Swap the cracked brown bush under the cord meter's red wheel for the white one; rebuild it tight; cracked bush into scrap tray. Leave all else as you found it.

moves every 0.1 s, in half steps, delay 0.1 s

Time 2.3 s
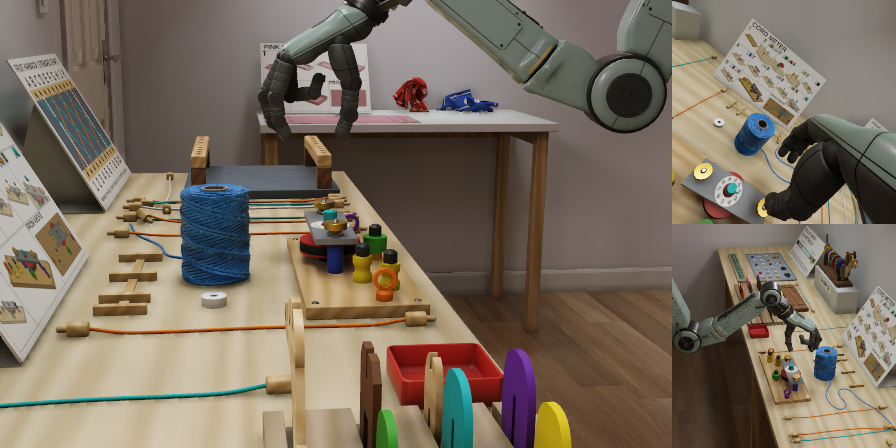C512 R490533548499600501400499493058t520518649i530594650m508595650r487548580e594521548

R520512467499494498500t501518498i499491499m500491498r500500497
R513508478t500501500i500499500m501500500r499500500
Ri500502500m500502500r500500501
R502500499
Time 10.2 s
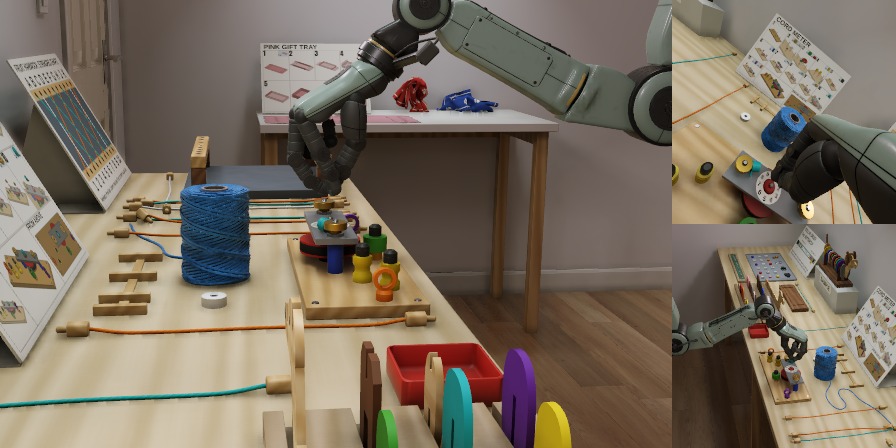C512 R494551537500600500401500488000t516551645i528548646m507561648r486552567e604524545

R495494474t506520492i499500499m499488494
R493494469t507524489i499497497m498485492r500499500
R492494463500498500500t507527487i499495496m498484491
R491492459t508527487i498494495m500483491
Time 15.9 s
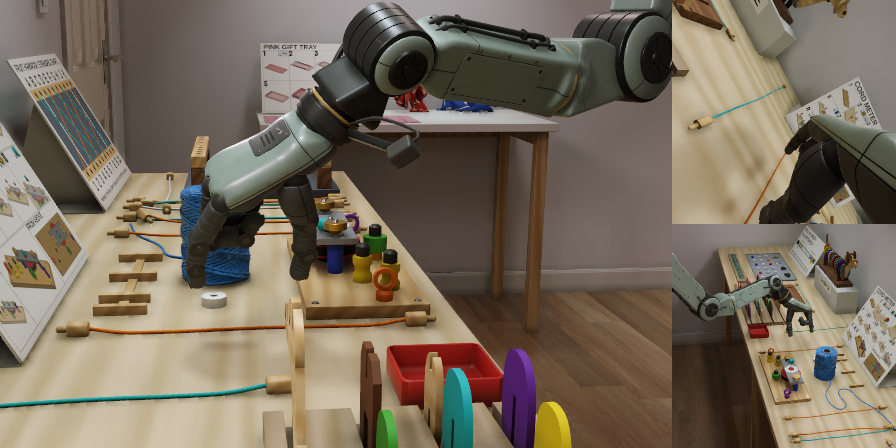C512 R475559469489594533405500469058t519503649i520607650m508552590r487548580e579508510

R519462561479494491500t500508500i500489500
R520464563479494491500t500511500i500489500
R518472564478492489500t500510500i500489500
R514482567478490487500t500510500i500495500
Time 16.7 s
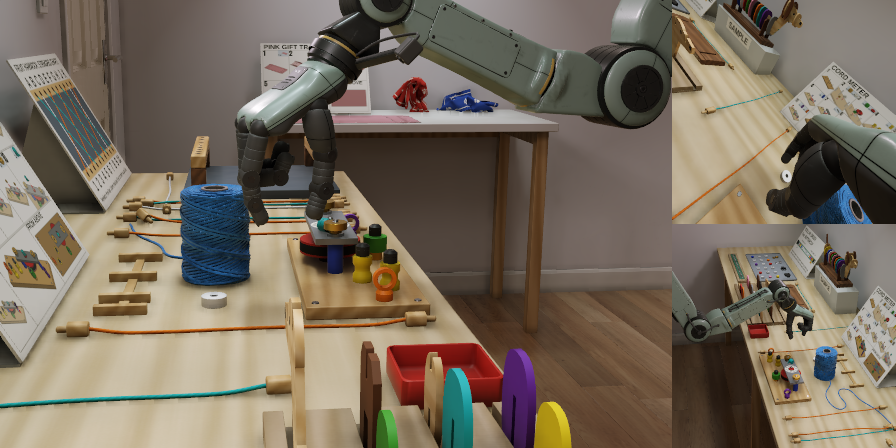C512 R483549495502600497410500456027t519524649i520587650m508552590r487548580e587517533

R516498566477492484500t500501500i499501500r500500501
R516498566477490484500t500505500i500497500r499500500
R515496569475490486500t501519496i502483496m500500497r500500497
R513496569475490486500t500501500i500501500m500500501r500500499
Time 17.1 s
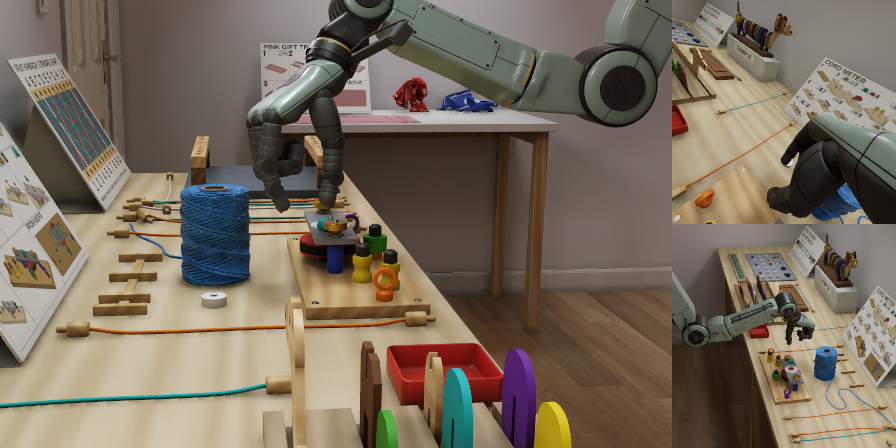C512 R488548509513597480414501449022t520527649i520583650m508552589r486548580e586518542

R512498565477490486500r500500501
R512502557480492487500
R509506547487494491500r500500501
R508516537495498495500
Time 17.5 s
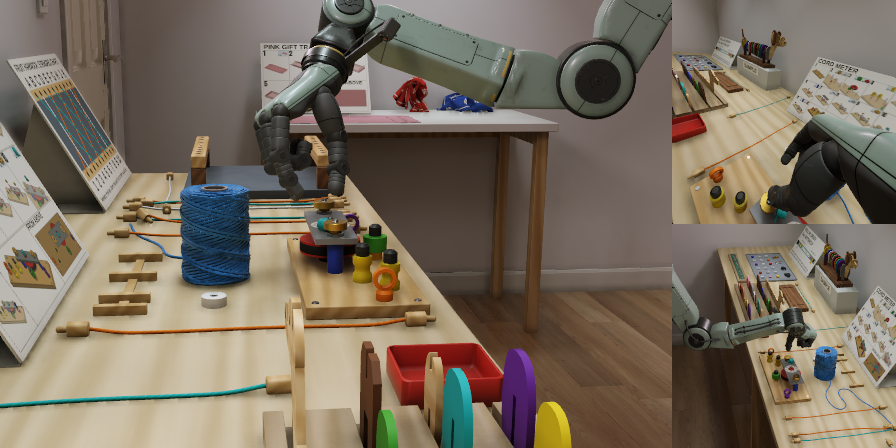C512 R491548522523591465418499443023t519527649i520585650m508552590r486548580e583516550

R508520529
R506522521
R504516513
hold
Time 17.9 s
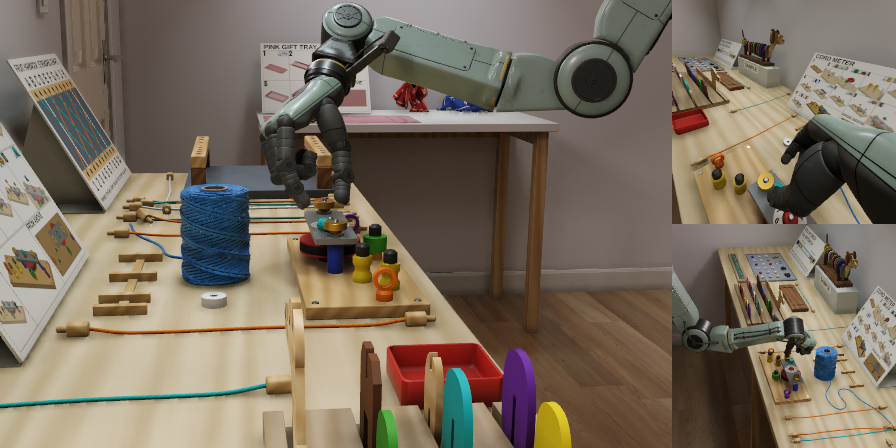C512 R492552528524590464418499443024t519526649i520586650m508552590r486548580e583516553

hold
hold
R500506500
R499512502
R499516502
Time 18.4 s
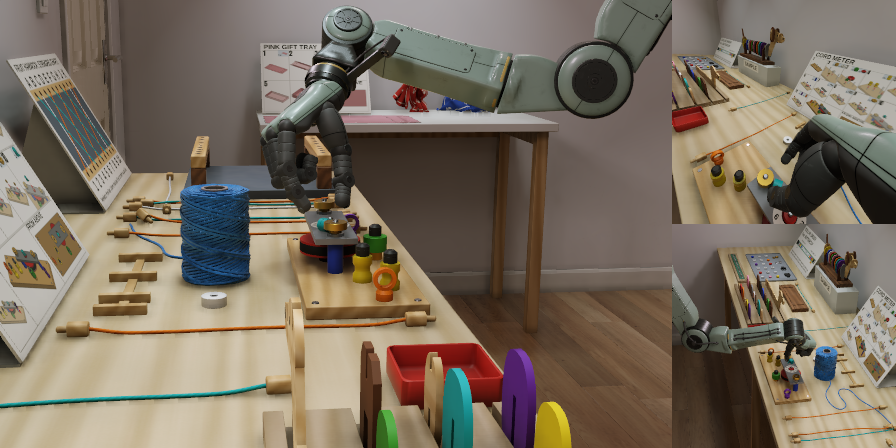C512 R492554529524590464418500443024t519526649i520586650m508552590r486548580e584516553

R500518500
R502520499
R500520500
R500518500
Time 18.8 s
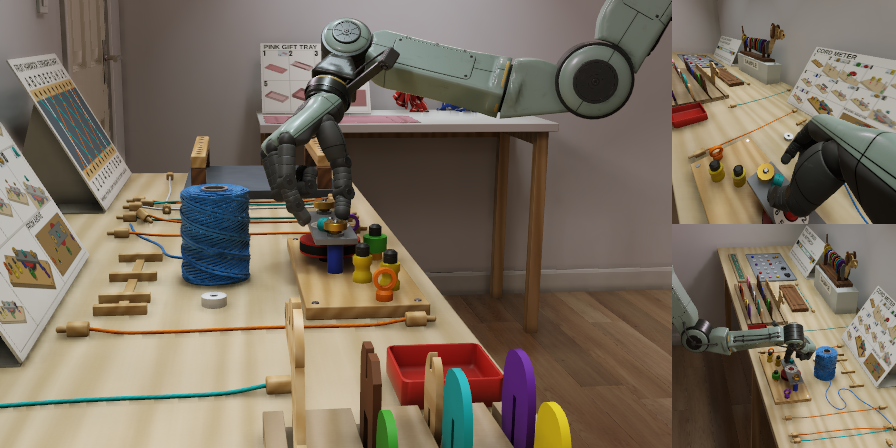C512 R492558529525590464418500443024t519526649i520586650m508552590r486548580e584516553

R500514500
R500508500
hold
hold
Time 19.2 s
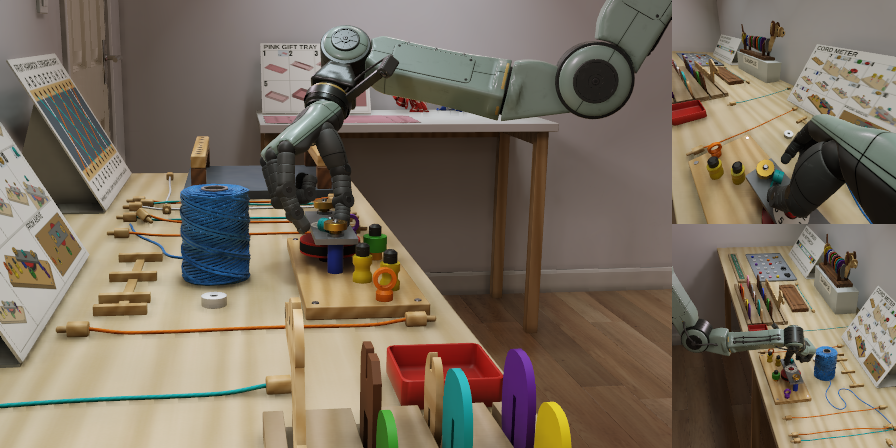C512 R492560529525590464418500443024t520526649i520586650m508552590r486548580e584516553

hold
hold
hold
hold
hold
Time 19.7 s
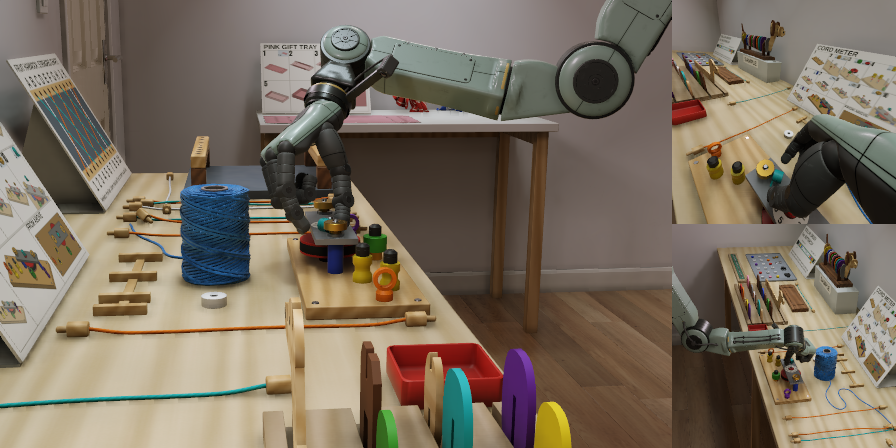C512 R492560529525590465418500443024t520526649i520586650m508552590r486548580e584516553

hold
hold
hold
hold
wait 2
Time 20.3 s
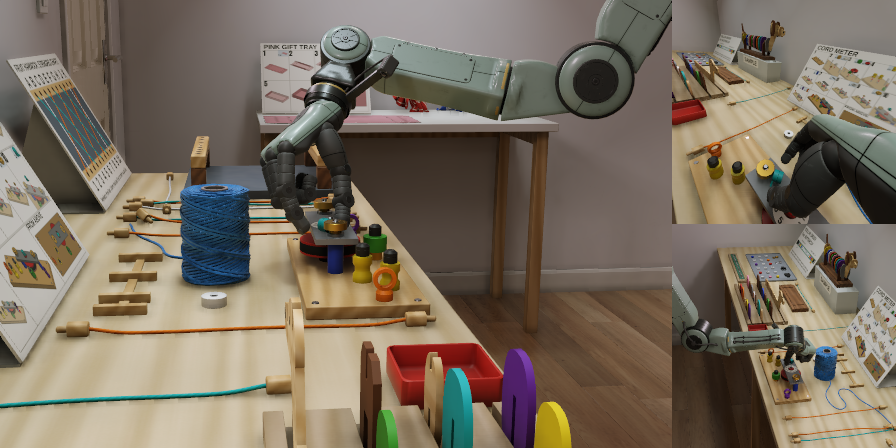C512 R492560529525590465418500443024t520526649i520586650m508552590r486548580e584516553

hold
hold
hold
hold
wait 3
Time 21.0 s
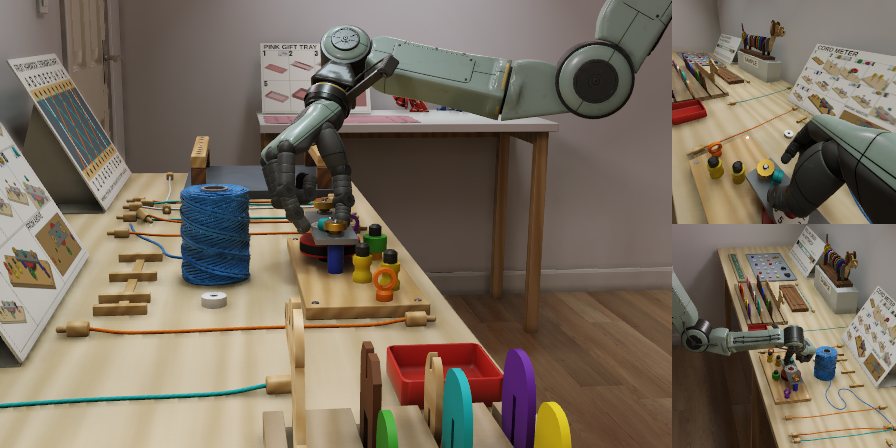C512 R492560529525590465418500443024t520526649i520586650m508552590r486548580e584516553

hold
hold
hold
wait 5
Rt500504500i500498500
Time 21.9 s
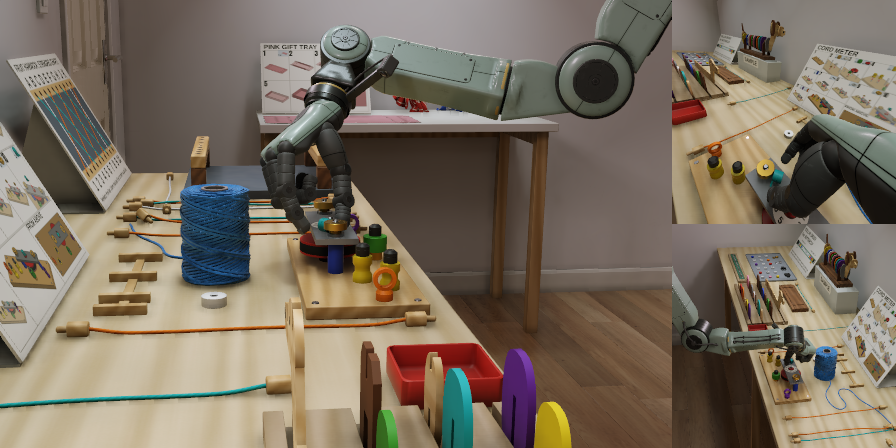C512 R492560529525590465418500443024t520526649i520586650m508552590r486548580e584516553

Rt500506500i500495500
hold
Rt500505500i500495500
Rt499504500i500495500
Rt499504500i500495500
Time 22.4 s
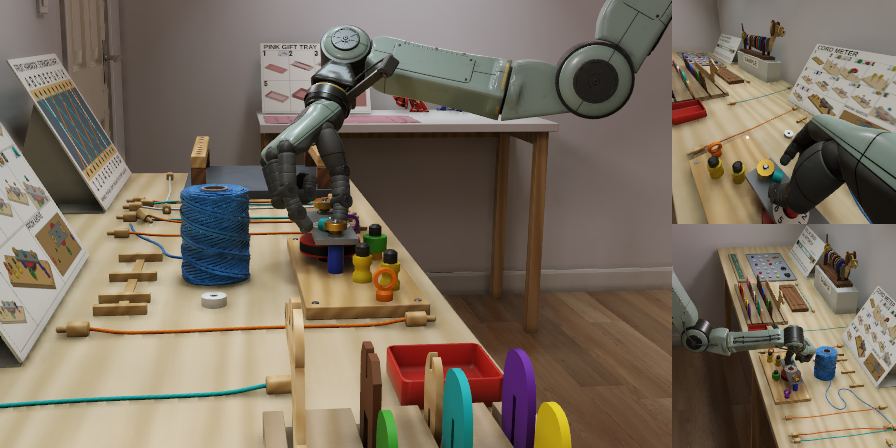C512 R492560529525590465418500443017t520531649i521582650m508552590r486548580e584516553

Rt499504500i500495500
Rt500504500i500494500
Rt500504500i500494500
Rt500504500i500494500
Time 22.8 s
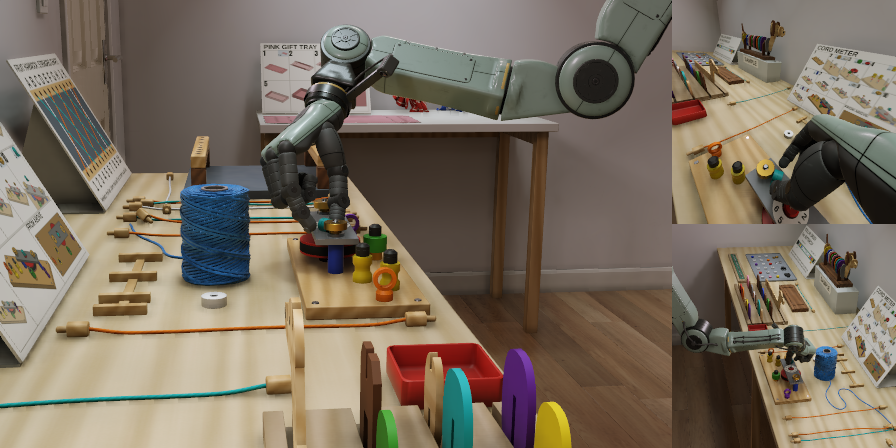C512 R492560529525590465418500443010t519535649i521577650m508552590r486548580e584516553

Rt500504500i501494500
Rt500504500i501494500
Rt500505500i501493500
Rt499505500i500493500
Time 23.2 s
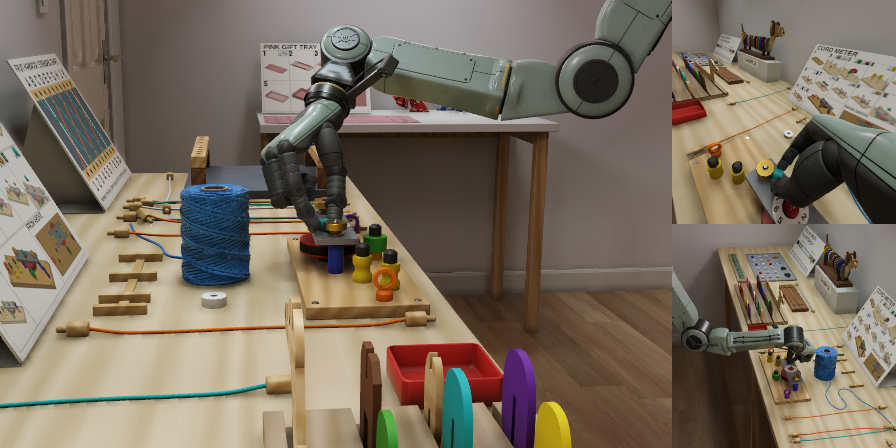C512 R492560529525590464418500443003t520539649i522571651m508552590r486548580e584516553

Rt499505500i500493499
Rt500503499
Rt501507498i502490497m500500498r500500498
Rt501510497i502487496m500499496r500500496
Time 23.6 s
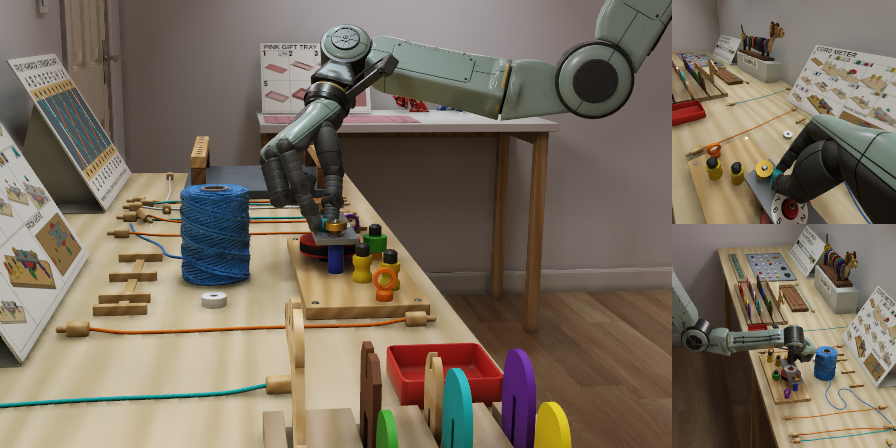C512 R492559529524590464418499443000t519542649i522567651m508552590r486548580e584516554

hold
R504500499m500500496r500500496
R502496499m500500496r500500497
R500490500m500500496r500500497
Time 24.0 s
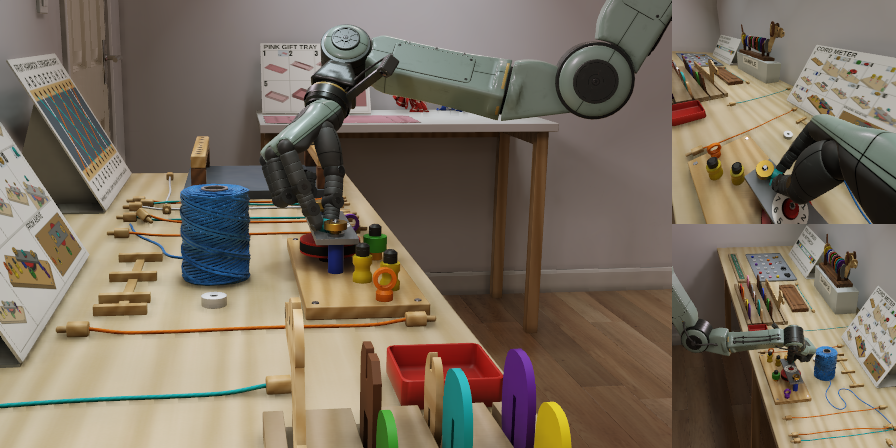C512 R492560529524590464418499443000t519542649i522565651m508552586r486548576e584516553

R500484500m500500496r500501497
R501482502
R499484502t503509498m500500496r500501497
R496488501
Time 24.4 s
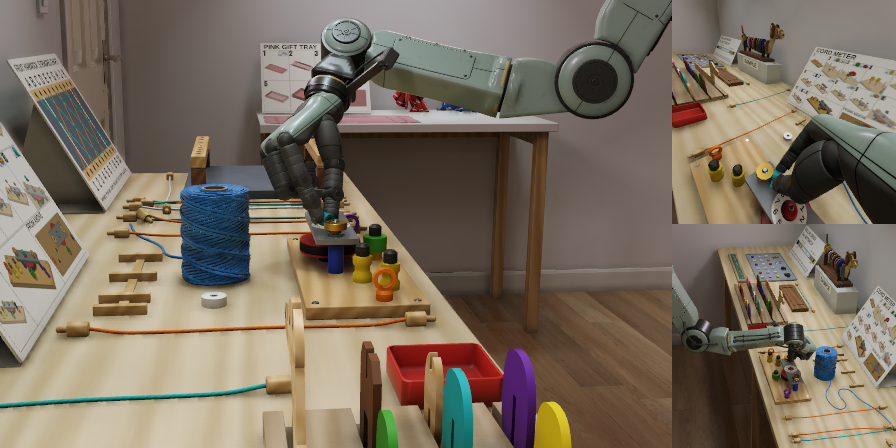C512 R492557529524590464418500443000t518542649i522565651m508552581r486549572e584516554

R498492501m500500497r500501497
R500496500t502510497i502490497m500501498
R500498500
Rm500502498r500501499
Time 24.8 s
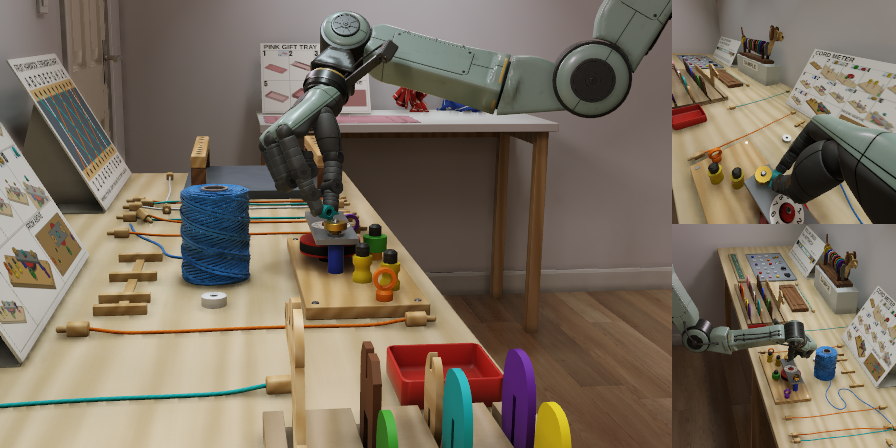C512 R492555529524590464418500443000t519542649i522564651m508552578r486550569e583516554

hold
R499500498
R498498492503500503500
R496494487507502504500
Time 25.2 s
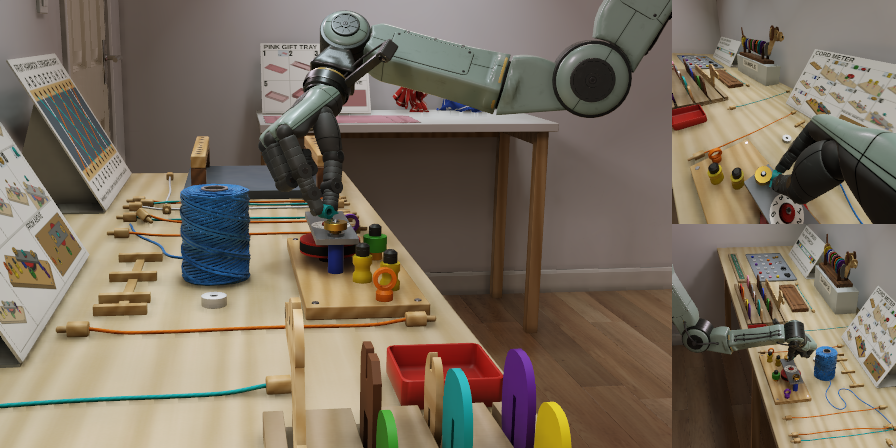C512 R492555529524590464418500443000t519542649i523564651m508554576r486551568e583516554

R497492480510504506500
R495490474512504507500
R492488471513504511500
R491488467516504512500
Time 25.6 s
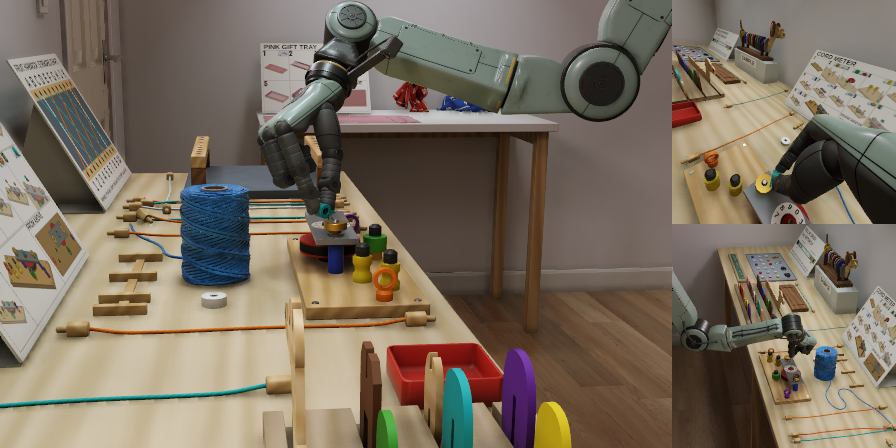C512 R491553525520593471417500445000t519542649i523564651m508554575r486551568e585517551

R490490465520506511500
R489492461520508511500
R490498463522506513500
R491504469524506512500
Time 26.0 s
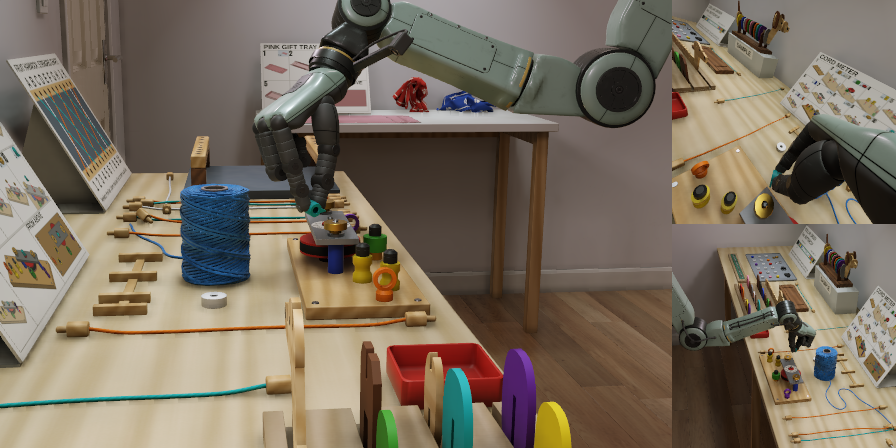C512 R488551518510598483414500449000t519542649i523564651m508554575r486551568e588519545

R492508471522506511500t503510497
R490506472522506511500
R488506472524506510500t501506499
R488506470524506510500
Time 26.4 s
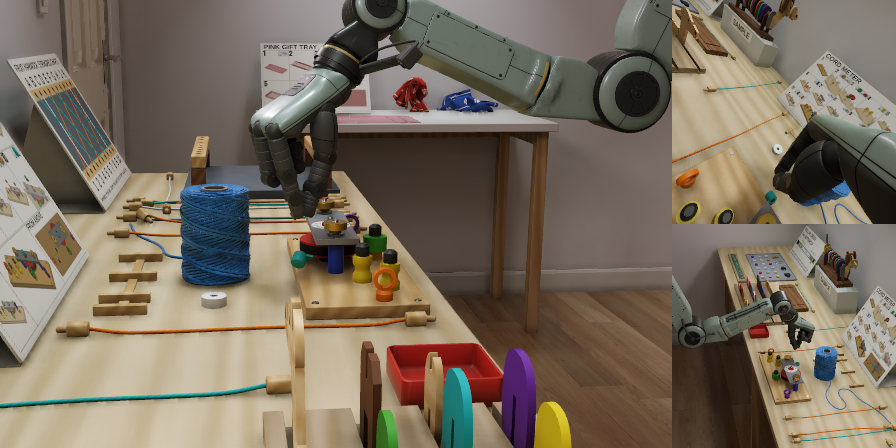C512 R485553512502600501412502453000t520546648i523560650m508554575r486551568e590519540

R489506470522506513500t501506498
R489506470522506513500t501507498
R489508470524506510500
R489508470524506510500
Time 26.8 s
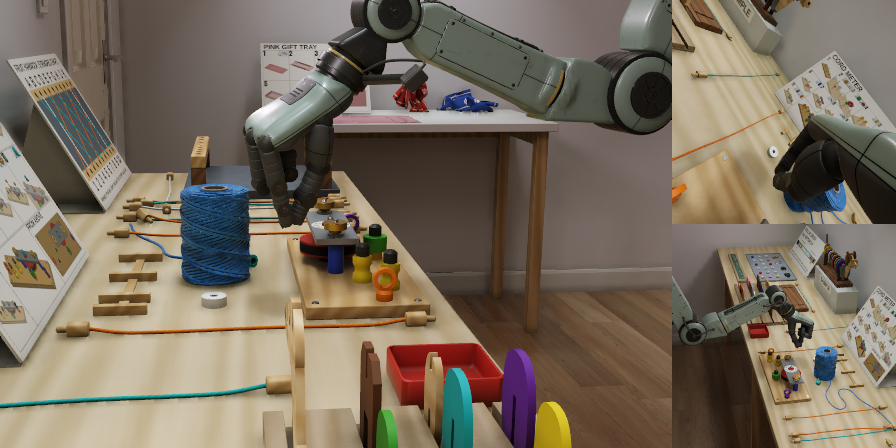C512 R482554507494598518409502458000t519546648i523560650m508554575r486551568e591519534

R490510472524506510500
R490510472522506511500
R491508469522506513500
R491508467524506512500
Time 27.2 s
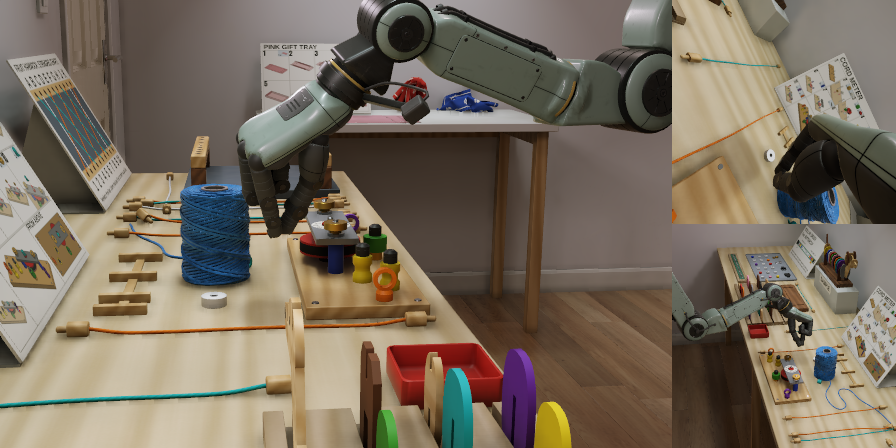C512 R480556501488593536407503463000t519546648i523561650m508554575r486551568e590518528

R489508468524506510500
R489510470522506511500
R490512472522504511500
R490518472522504511500
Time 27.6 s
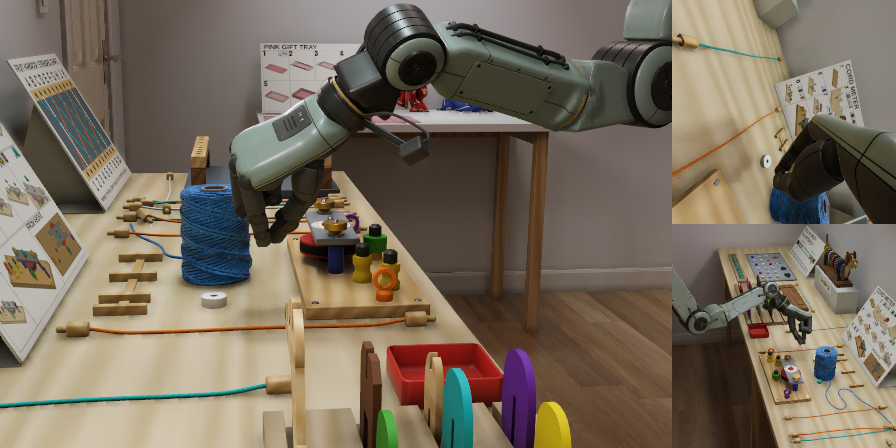C512 R477557495483584552405501468000t519546648i523561650m508554575r486551568e588516521

R489526474519504509500
R490536478516504506500
R489538482513502503500
R489536484509502504500
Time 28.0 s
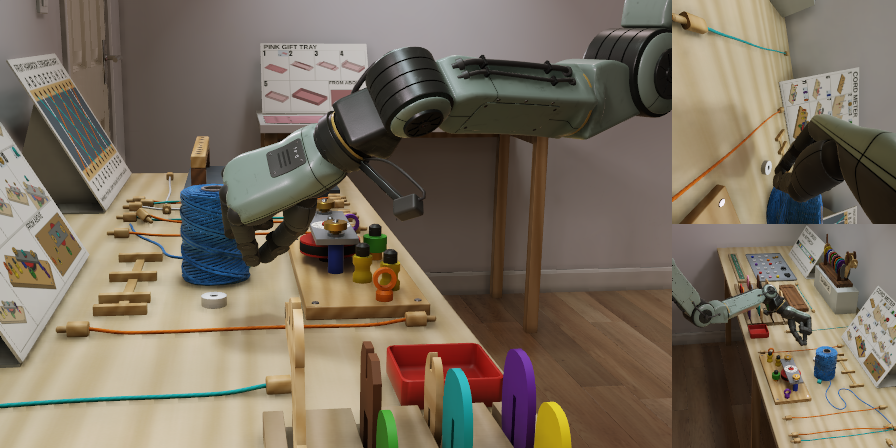C512 R474563490481573565404500472000t519546648i523561650m508554575r486551568e584511513

R492532488507502504500
R493526490507502502500
R493522491504500501500
R494518493504500501500
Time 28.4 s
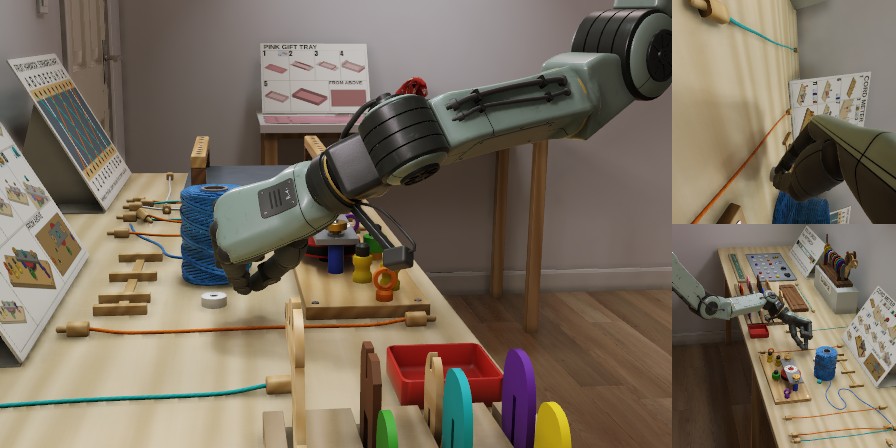C512 R473569487480568570404500473000t519546648i523561650m508554575r486551568e579506507

hold
R499500498
hold
hold
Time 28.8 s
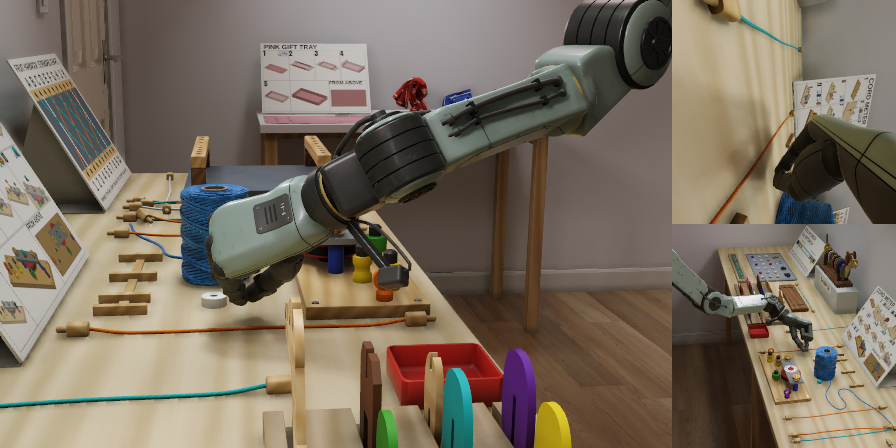C512 R472572486480566572404500474000t519546648i523561650m508554575r486551568e577503505

R501498502
R501488502e501488502
R500472500e500470500
R500456500e500462500
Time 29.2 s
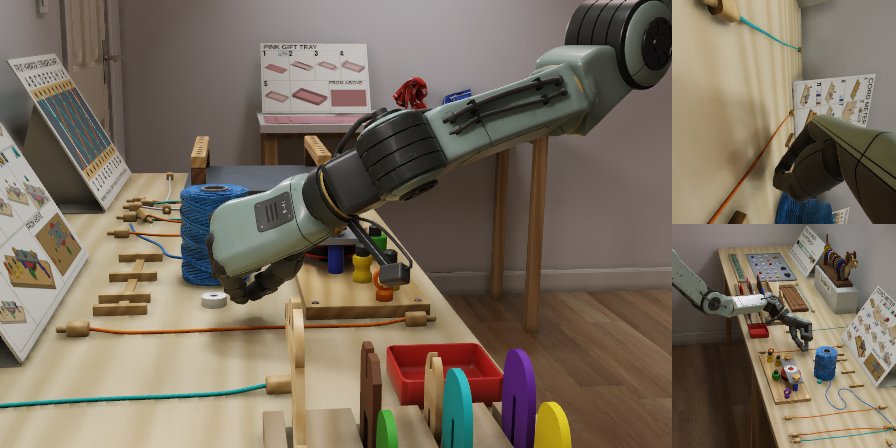C512 R472571486480566572404500474000t519546648i523561650m508554575r486551568e577503505

R500454500e502462501
R500460500e501462502
R500470500e498460499
hold
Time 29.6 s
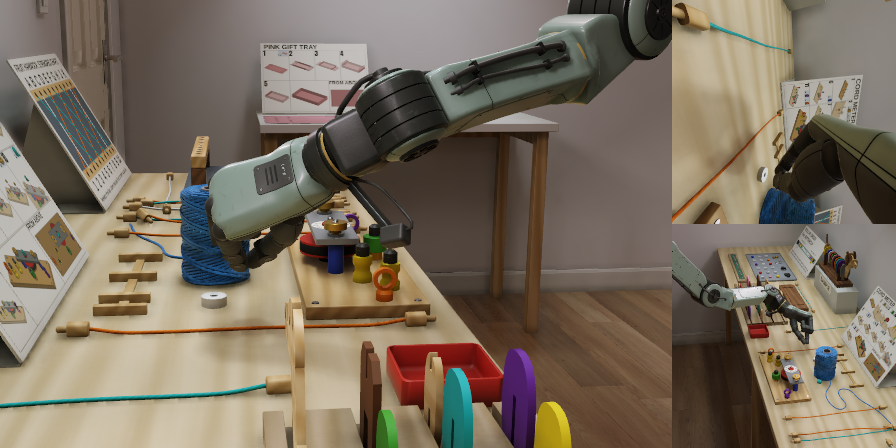C512 R472562486480567572404500474000t519546648i523561650m508554575r486551568e577494505

hold
hold
hold
hold
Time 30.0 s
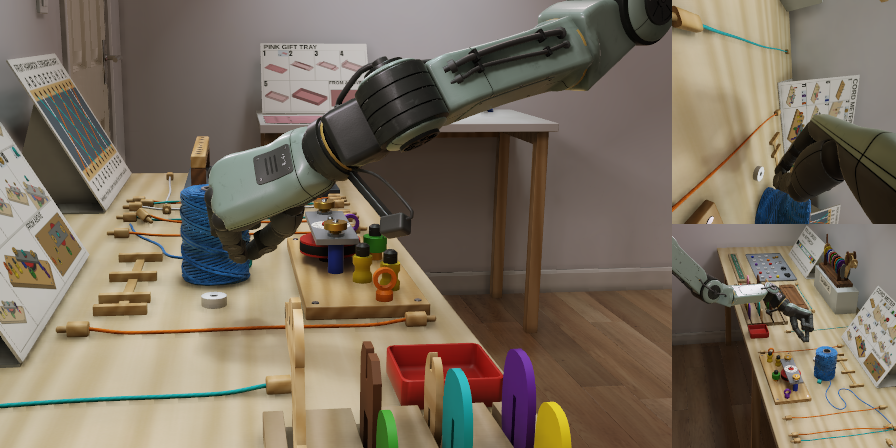C512 R472560486480567572404500474000t519546648i523561650m508554575r486551568e577492505

Rt501505499i500497499m500500501
Rt500491502i500508502m500496512
Rt500472504i500538504m499507547r500499503
Rt498452501i505554501m499546569r500499506
Rt501457499i505547498m501566559r500500508
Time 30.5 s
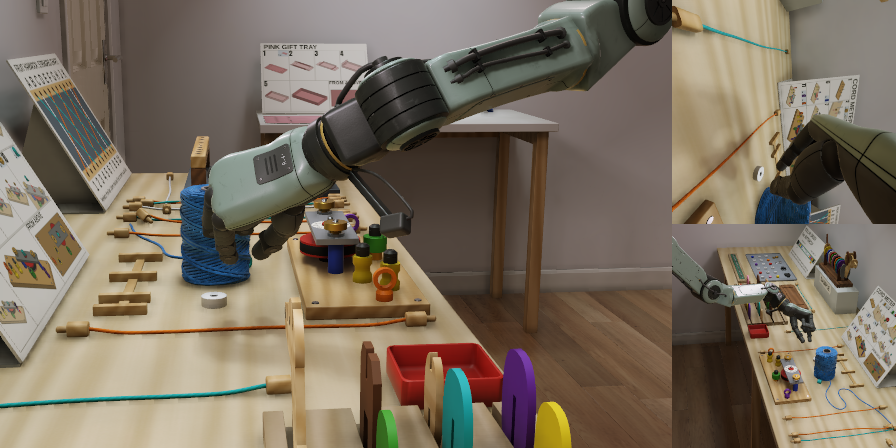C512 R472559486480567572404500474004t519538650i523571653m507549592r486551568e577492505

Rt501469497i503528496m502563528r500499507
Rt502484497i504514497m501534504r500499506
Rt500490497m500515499r500498504
Rt500494499i503504499
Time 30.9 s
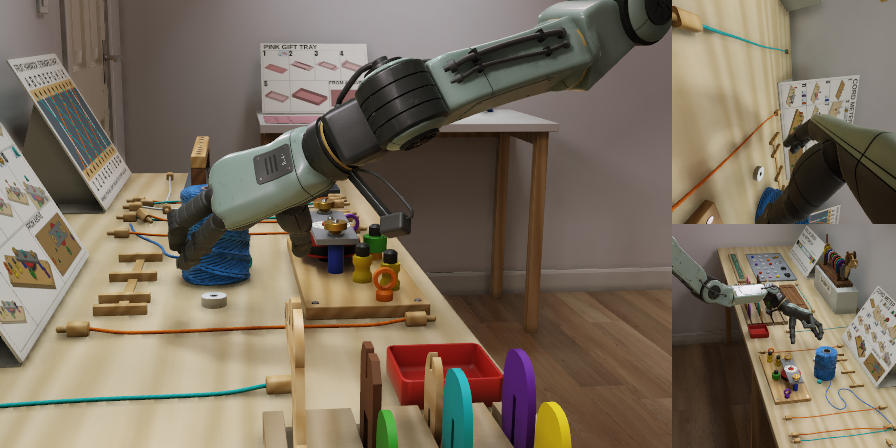C512 R472559486480567572404500474112t520491649i529623650m508621650r486549578e577492505

Rm500503500
Rt500499500
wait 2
R501496504498504501500t500506501i500499500m500498500
R502494506494510502500t500510501i500495501m500495500
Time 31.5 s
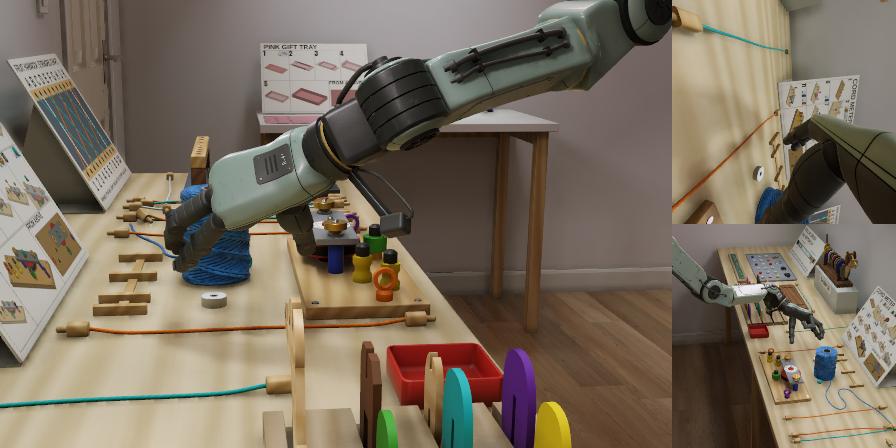C512 R472559486480567572404500474115t520487647i530625649m508626650r486548580e577492505

R504492507492514502500t500512501i500492501m500492500
R505490509492516502500t499511500i501493499m500490500
R505488511490518501500t499511500i501495498m500489500
R505488511488522501500t500511500m500489500
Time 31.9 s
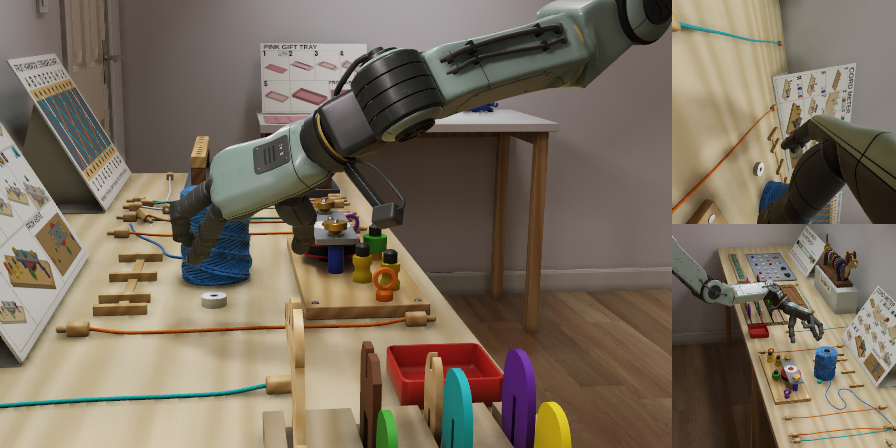C512 R473558488486570570401497483097t520500649i530614652m508618650r486548580e576491505

R508488512486526502500t500511500i500496499m500489500
R508486514486528502500t500511500i500494500m500489500
R507484517486528502500t500511500i500491500m500489500
R507484519484530502500t500510500i500490500m500489500
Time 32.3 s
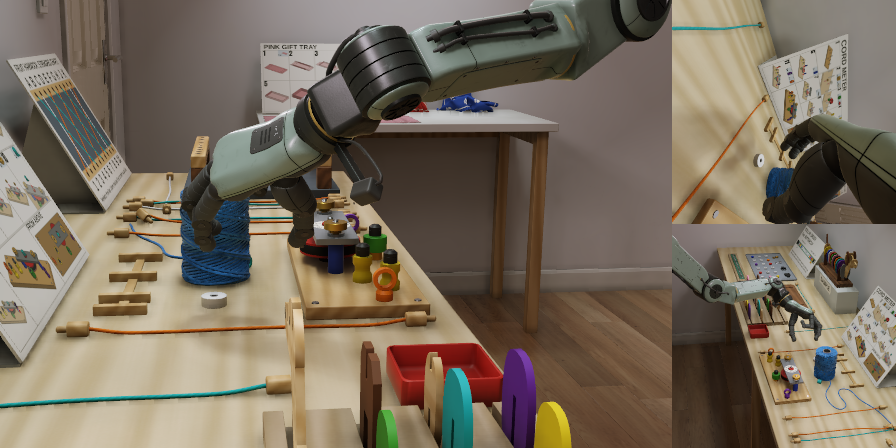C512 R475556490496576565400496500077t520511649i531609650m508605650r486548580e575490505

R507484519485530504500t500509500i500489500m500489500
R507484517486530502500t500508500i500489500m500489500
R507484517486530502500t500501500i500489500m500495500
R507486519486528502500t500501500i500489500m500495500
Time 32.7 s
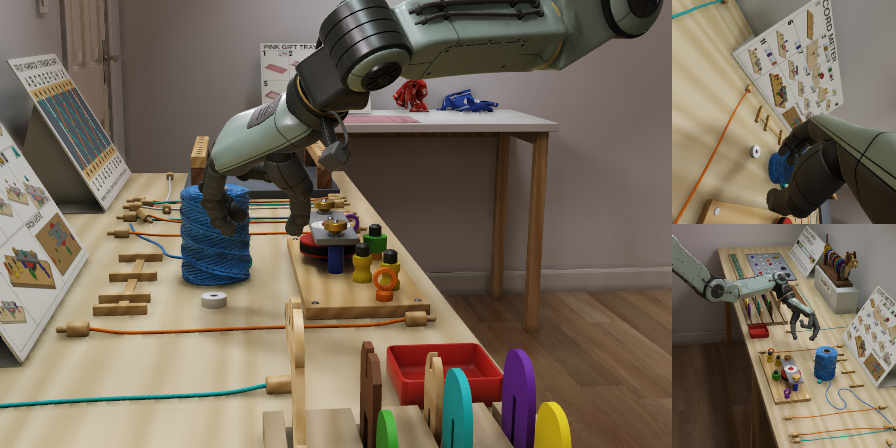C512 R477553494509584553404495526049t519524649i531595650m508590650r486548580e573489507

R510486520484528502500t500502500i500495500m500497500
R512484520484530502500i500496500
R512486520486530502500t500502500
R510490520488530503500t500505499i500496499m500497499r500500497
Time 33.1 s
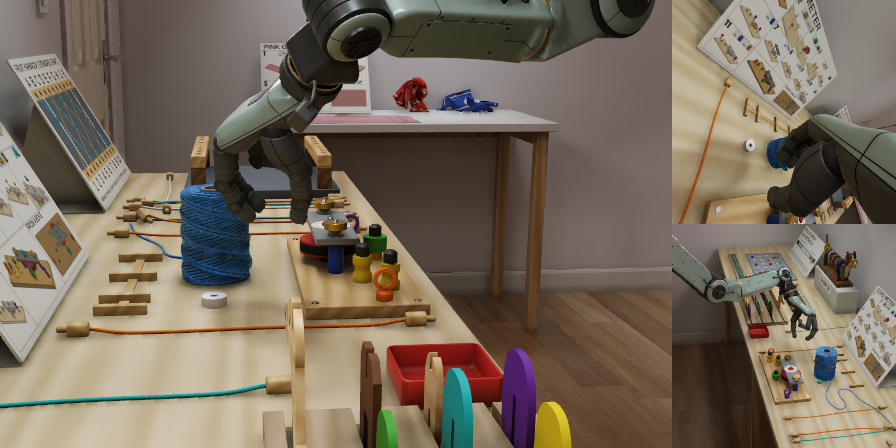C512 R480550497518591539412497547040t519527649i531586650m508585650r486548580e571490509

R510494522491530507500t500500499i500499500m500499500r500500501
R512496522494530508500t500500501m500501500r500500501
R512498522496532509500t500498501m500501501
R512500522498532509500
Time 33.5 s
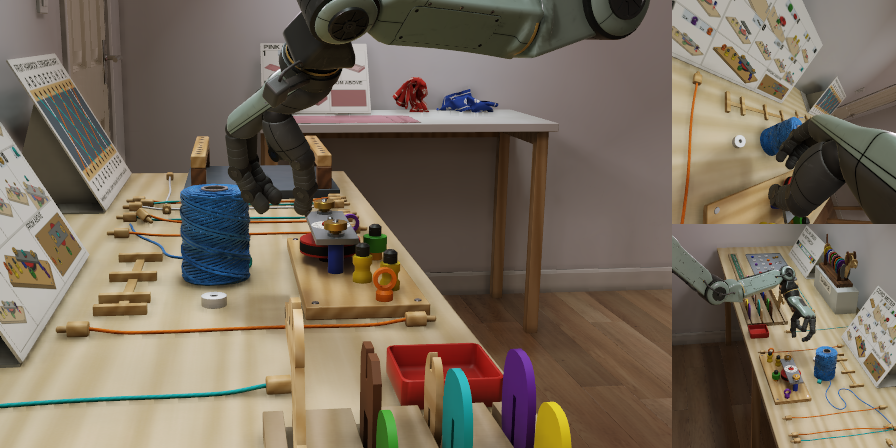C512 R482548502521594527425498567036t519528648i531584650m508583649r486548580e571490511

R512500520498530509500
R512500520496530509500
R514498521496532509500
R514498521498532509500
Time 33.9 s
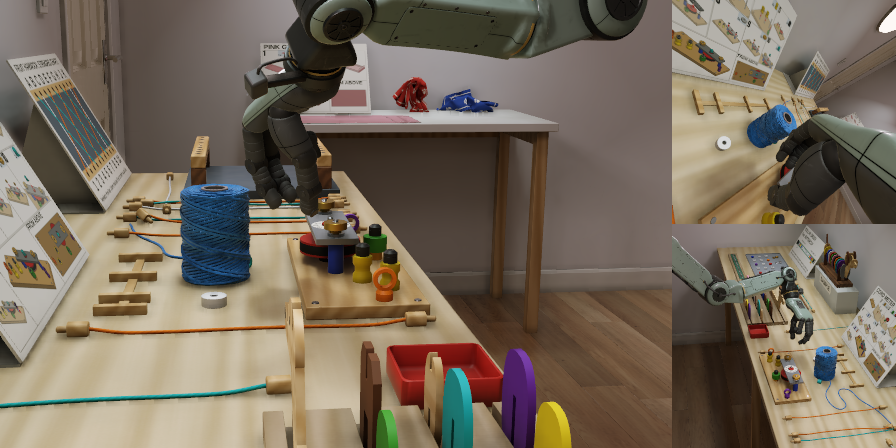C512 R485548506519596519444495583037t519528649i531584650m508584650r486548580e570490513

R512498522498530509500
R510500522496530509500
R512500522496532509500
R514500519496532507500
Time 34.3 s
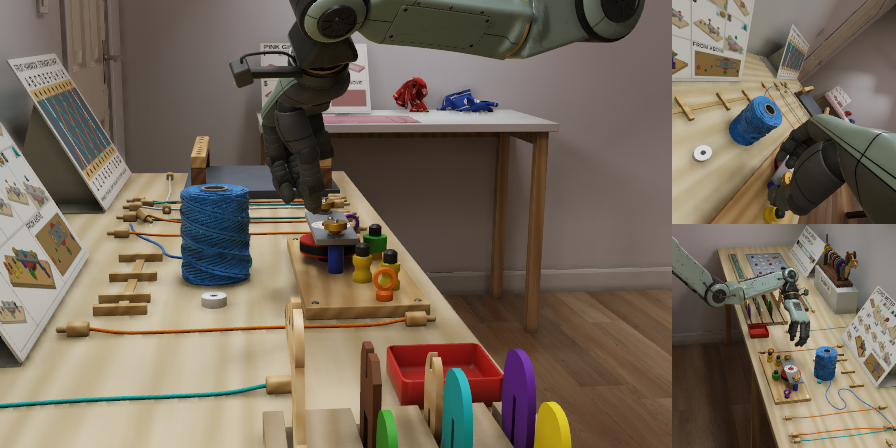C512 R488548510515598512467493594037t519528649i531584650m508584650r486548580e570491515

R514500519496530509500
R516500519496530509500
R516500520496532509500
R512500522496532509500
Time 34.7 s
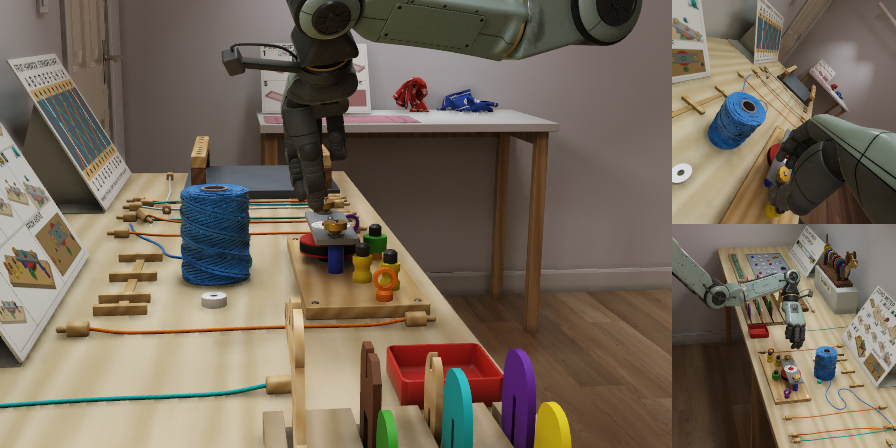C512 R491548514510599506491495599037t519528649i531584650m508584650r486548580e570492517

R510502520498528507500
R505502511499516504500
hold
R500500500
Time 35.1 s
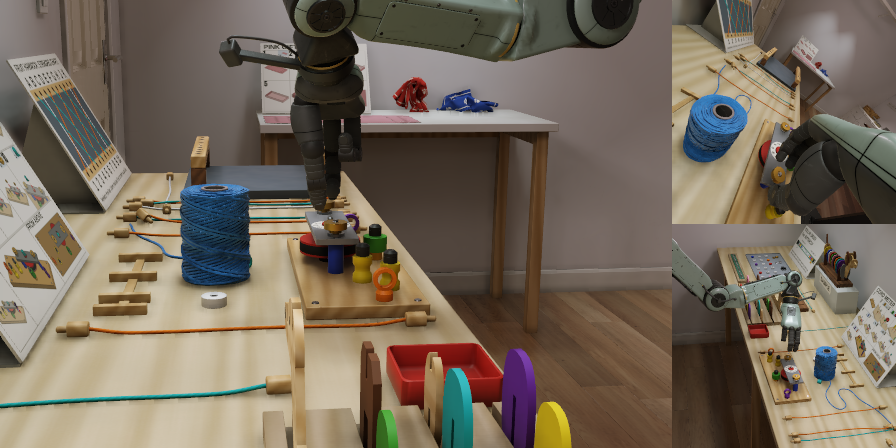C512 R493549518505600502511497599037t519528649i531584650m508584650r486548580e570493519

R500500500500500500500
hold
hold
R503502503
R504504507500502500500
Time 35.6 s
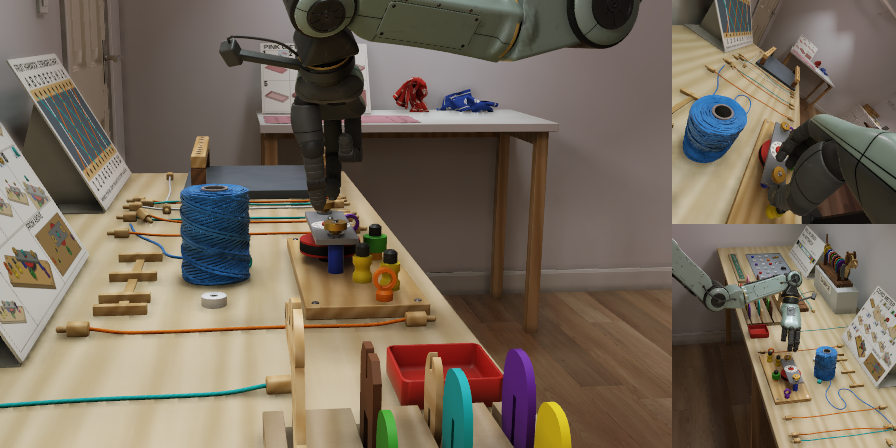C512 R493549518504600502511497599037t519528649i531584650m508584650r486548580e570493519

R507506509499504502500
R509510510
R512512513499502502500
R514512515499504504500
